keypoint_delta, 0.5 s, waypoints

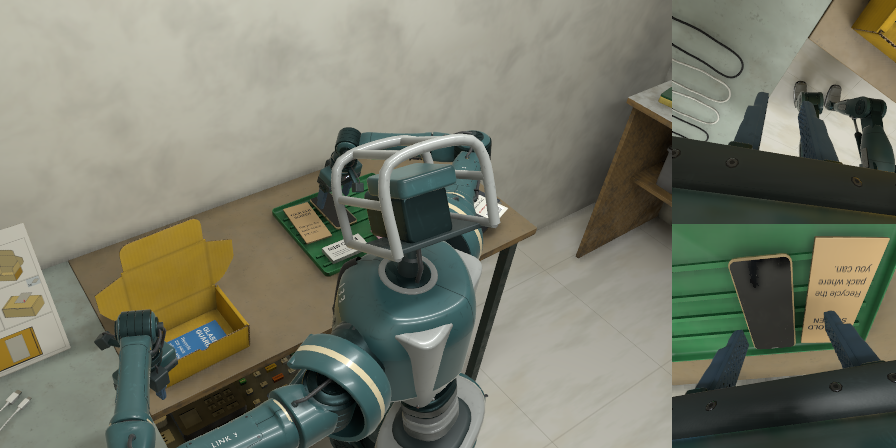R 52 1184 1452, -14 98 17, -75 1 -66, 78. L -292 1141 769, 0 100 0, 60 0 80, 32. Base. Camera 1274, 3 66 75, 100 -5 0

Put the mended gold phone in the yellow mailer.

R509503521507500497492497515 L500500500 B500500500
